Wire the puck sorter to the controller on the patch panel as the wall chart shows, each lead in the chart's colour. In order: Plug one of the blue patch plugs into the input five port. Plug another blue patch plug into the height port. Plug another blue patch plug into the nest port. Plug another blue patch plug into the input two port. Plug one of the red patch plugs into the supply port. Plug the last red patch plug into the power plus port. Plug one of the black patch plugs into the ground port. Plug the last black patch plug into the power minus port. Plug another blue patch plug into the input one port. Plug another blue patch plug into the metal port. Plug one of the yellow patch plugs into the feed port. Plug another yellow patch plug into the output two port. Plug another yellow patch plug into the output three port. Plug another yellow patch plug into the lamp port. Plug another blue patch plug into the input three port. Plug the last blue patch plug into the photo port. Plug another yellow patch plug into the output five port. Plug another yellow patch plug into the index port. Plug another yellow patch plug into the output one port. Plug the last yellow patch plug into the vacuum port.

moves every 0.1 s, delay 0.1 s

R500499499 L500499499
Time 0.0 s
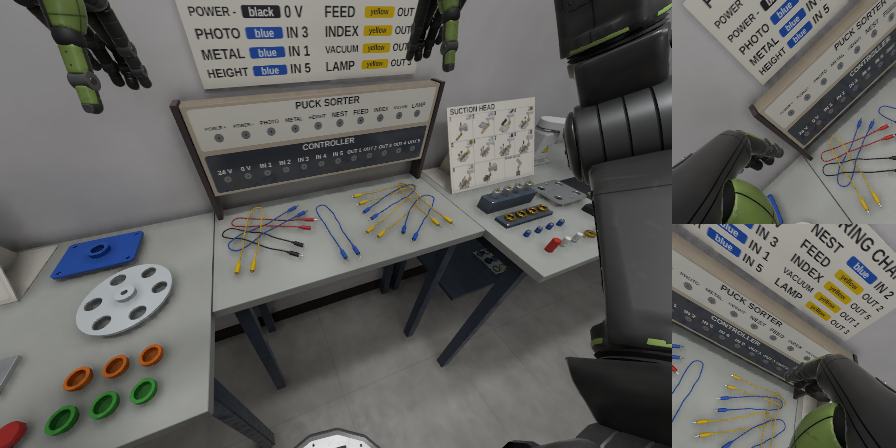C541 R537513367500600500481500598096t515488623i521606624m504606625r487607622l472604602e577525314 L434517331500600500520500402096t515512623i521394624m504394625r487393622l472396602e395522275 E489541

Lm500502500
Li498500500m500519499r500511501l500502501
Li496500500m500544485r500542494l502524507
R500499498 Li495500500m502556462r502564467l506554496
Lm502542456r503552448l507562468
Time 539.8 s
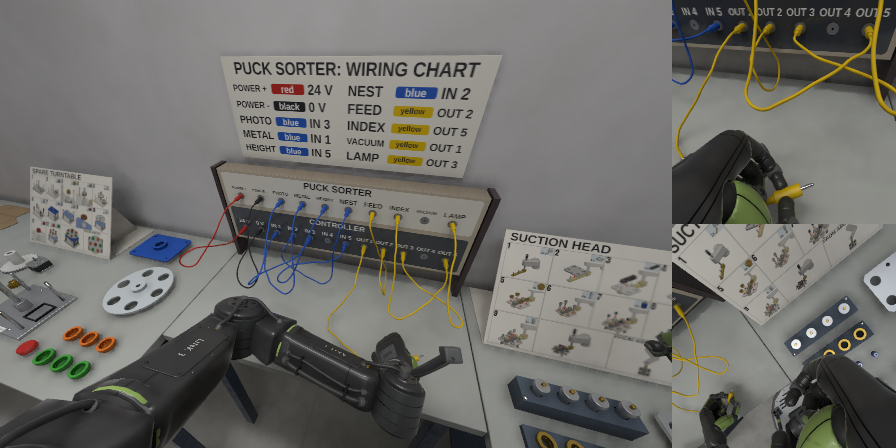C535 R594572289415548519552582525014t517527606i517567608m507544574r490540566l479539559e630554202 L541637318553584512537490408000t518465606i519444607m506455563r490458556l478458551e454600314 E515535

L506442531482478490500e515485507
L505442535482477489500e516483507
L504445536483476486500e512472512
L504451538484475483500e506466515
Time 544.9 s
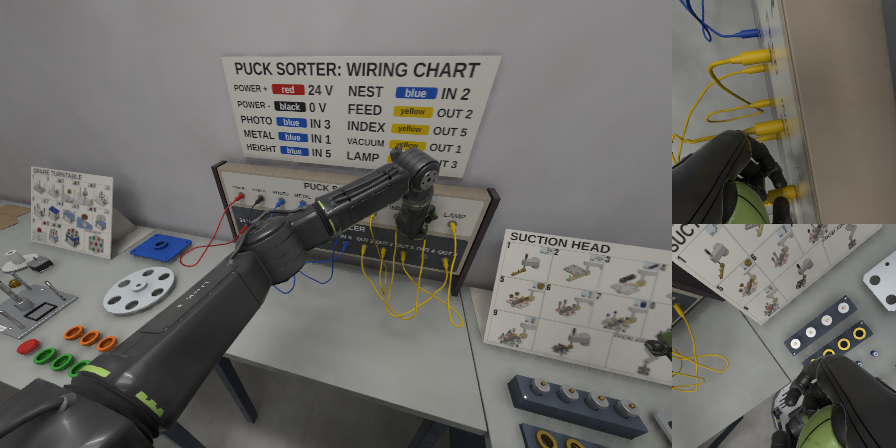C535 R594572289415548519552582525014t517527606i517567608m507544574r490540566l479539559e630554202 L558589377578552534558419493000t515463605i518443608m506455563r490458556l478458551e472564323 E515535

hold
hold
L499497499
L498497499
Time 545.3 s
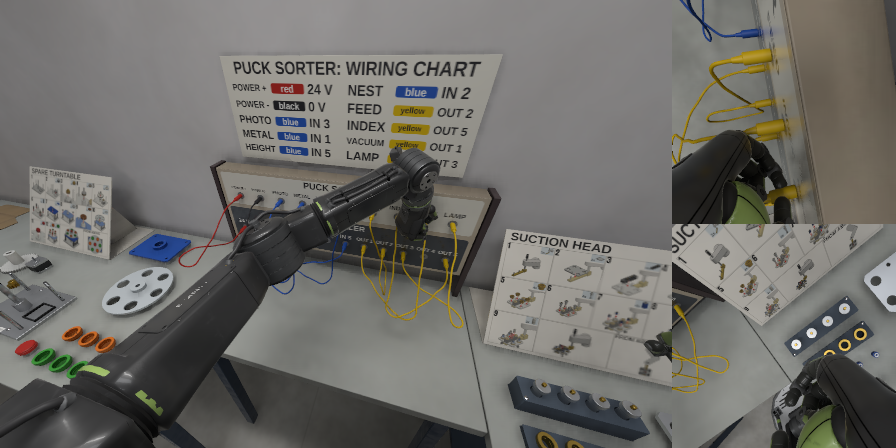C535 R594572289415548519552582525014t517527606i517567608m507544574r490540566l479539559e630554202 L558589376578552534558419493000t515464605i518443608m506455563r490458556l478458551e472564322 E515535

hold
L499497500t503487493i503514492r500499500
Lt501496498i501505498
Lt500501500i500499500r500501500
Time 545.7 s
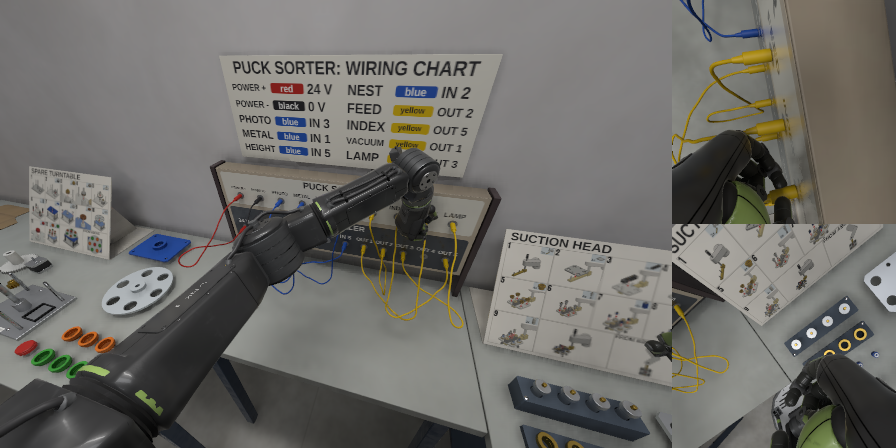C535 R594572289415548519552582525014t517527606i517567608m507544574r490540566l479539559e630554201 L557589376578552534558419493000t515464605i518443608m506455563r490457556l478458551e472564322 E515535

L499498500t500504501i500497500r500501500
L499498500t500506502i499495500
Lt501510501i499490499m500501505r500501504l500502504
Lt502506500i499490499m500502507l500501503
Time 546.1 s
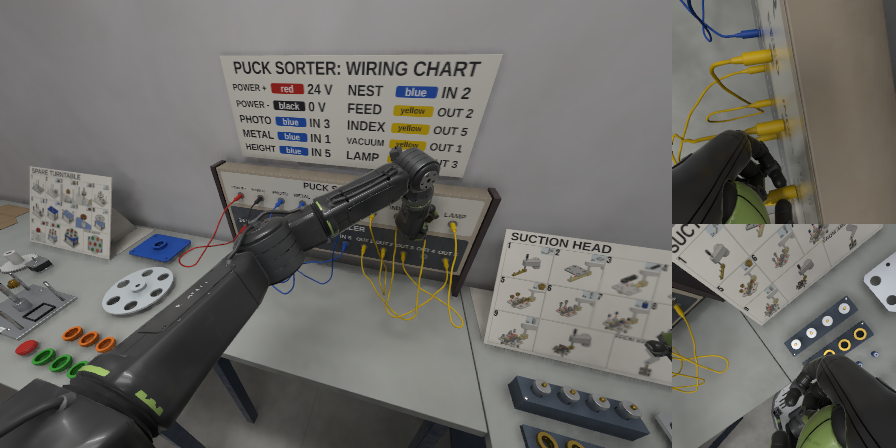C535 R594572289415548519552582525014t517527606i517567608m507544574r490540566l479539559e630554201 L558589376578552534558419493007t515468606i518438608m506455563r490458556l478458551e472563322 E515535

Lm500502508r500501507l501502506
Lt501501500i499495499m500500506
L496498497i499498499m500499504r500500504l500500503
L494497494t500502500i500498499r500500503l500500502
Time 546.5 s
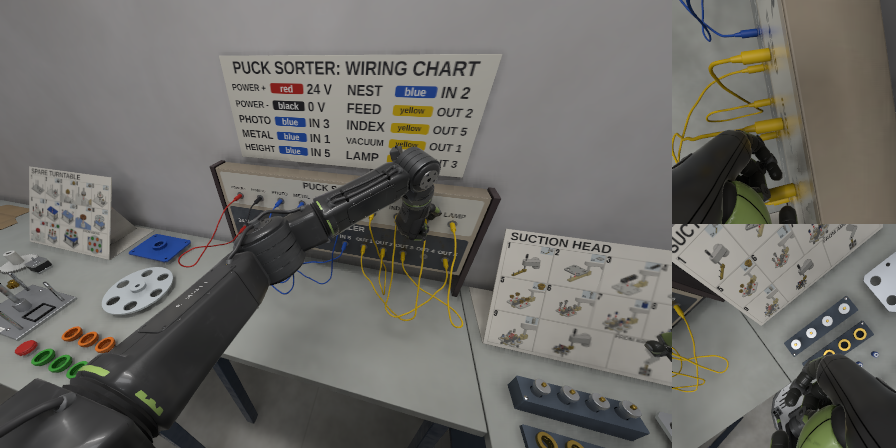C535 R593572288415548519552582525014t517527606i517567608m507544574r490540566l479539559e630554201 L558588376578552534558419493015t517473606i517429607m506457572r490460563l479461557e471564322 E515535

L491494488501500503500i500499500l500500502
L488490481501500506500t500502500i500498500m500500501r500500502
L482484474502502510500i500499501
L475479470503505512500
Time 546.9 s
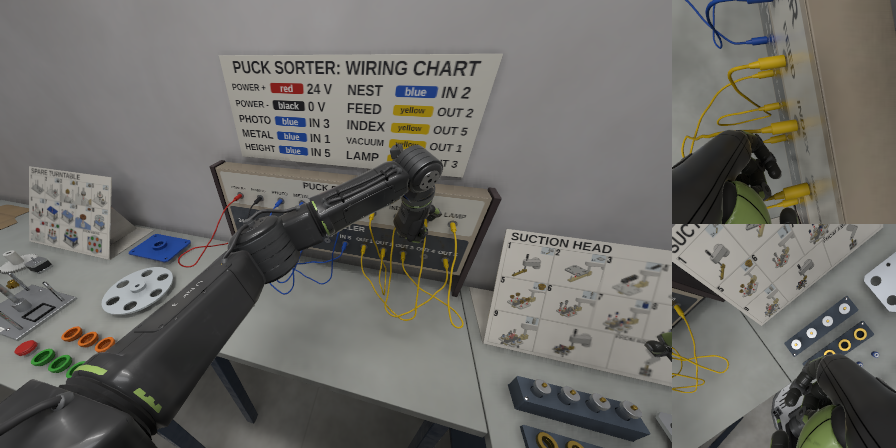C535 R593572288415548519552582525014t517527606i517567608m507544574r490540566l479539559e630554201 L554586370575557534562422492019t517475606i517428607m506456574r490460566l478460559e468562323 E515535

L465477471503510509500i500501501
L456475475502514505500i500503500
L449474480501519499500t500497499m500500499r500500499
L445474483499522495500t500499500i500503500m499500500r499500500
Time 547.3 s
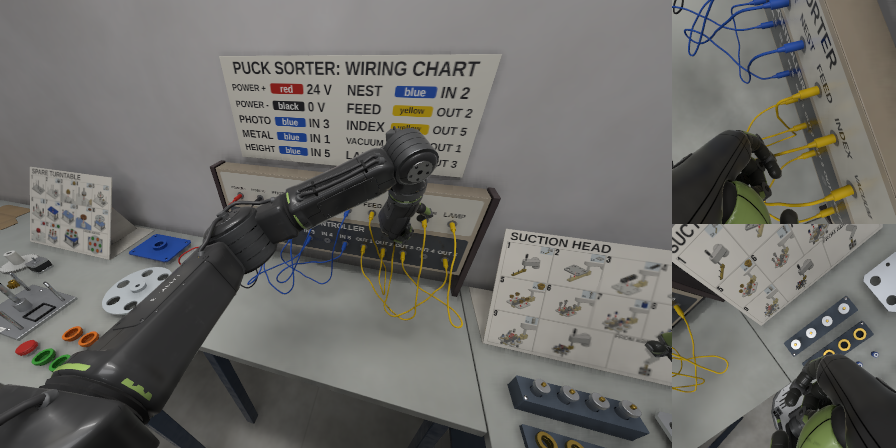C535 R593572289414548519552582525014t517527606i517567608m507544574r490540566l479539559e630554201 L538576359573563525568430478019t517476606i517429608m506457574r490460566l478460559e451561326 E515535

L440478483498521494500t500496499i500503499m500500499r500500499e435507497
L439483481498518494500t500501500i500500501m500500501r500500501e434505491
Re500500500 L438490480498515495500t500498499i500503499m500500499r500500499e432501485
L437497480498512496500t500502501i500500501m500500501r500500501e433503478
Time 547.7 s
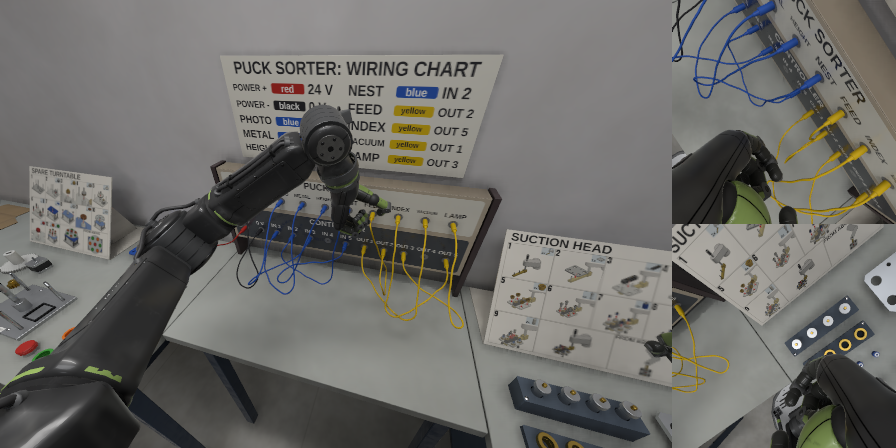C535 R594572288415548519552582525014t517527606i517567608m507544574r490540566l479539559e630553200 L511569349583556501552424461015t517474606i517431608m506457574r490460566l478460559e424564322 E515535

L437502479498510497500t500499500i500503499m500500499r500500499
L439503479498509498500t500501501i500500501m500500501r500500501
L439505479498508498500
L438504478498508497500i500501500
